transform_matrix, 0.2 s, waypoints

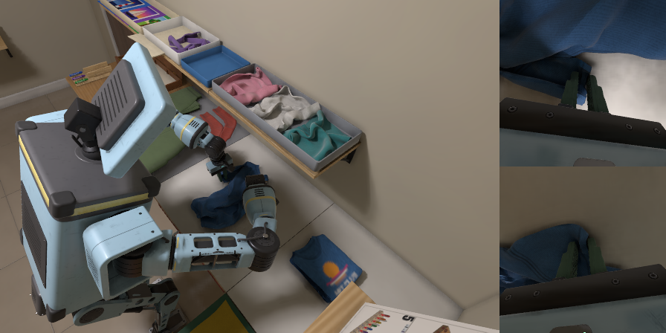R 543 -181 774, 10 3 -99, -79 -61 -10, 18. L 539 51 774, 9 -6 -99, -99 14 -10, 15. Base. Camera 63 -659 1831, 44 49 -75, 77 -64 3
right matrix: 0.606 -0.790 0.097 0.543 -0.795 -0.606 0.033 -0.181 0.033 -0.097 -0.995 0.774; gripper: 0.018
left matrix: -0.143 -0.985 0.092 0.539 -0.989 0.137 -0.062 0.051 0.048 -0.100 -0.994 0.774; gripper: 0.015
base: 0.000 0.000 0.000

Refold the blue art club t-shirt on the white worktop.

right matrix: 0.604 -0.790 0.104 0.545 -0.796 -0.604 0.038 -0.180 0.033 -0.106 -0.994 0.772; gripper: 0.012
left matrix: -0.142 -0.985 0.097 0.541 -0.988 0.136 -0.068 0.050 0.053 -0.106 -0.993 0.772; gripper: 0.011
